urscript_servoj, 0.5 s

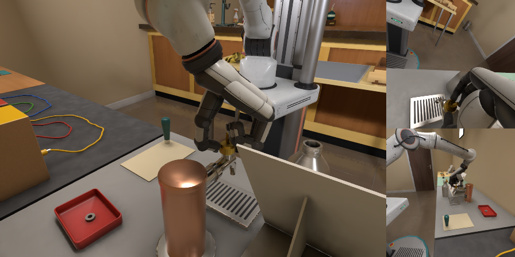R joints -28 49 56 -13 112 -164, 585 352 152, 12 -6 -99, -88 46 -14, 14, tips 24 41 155, 24 92 157, 9 62 105, -14 57 93, -30 56 84. Torso joints 530. Base. Camera 888 642 415, -54 -71 -45, -79 61 -2
servoj([-0.4832, 0.8603, 0.9789, -0.2316, 1.9627, -2.8705])
rq_move(228)
set_thumb([0.024, 0.041, 0.155])
set_index([0.024, 0.092, 0.157])
set_middle([0.009, 0.062, 0.105])
set_ring([-0.014, 0.057, 0.093])
set_little([-0.030, 0.056, 0.084])
set_torso([0.530])
set_base([0.000, 0.000, 0.0000])

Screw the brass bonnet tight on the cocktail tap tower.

servoj([-0.4368, 0.6826, 1.2774, 0.1027, 1.4807, -2.2246])
rq_move(255)
set_thumb([0.026, 0.061, 0.146])
set_index([0.029, 0.071, 0.146])
set_middle([0.009, 0.061, 0.099])
set_ring([-0.014, 0.057, 0.089])
set_little([-0.029, 0.056, 0.079])
set_base([0.000, 0.000, -0.0001])
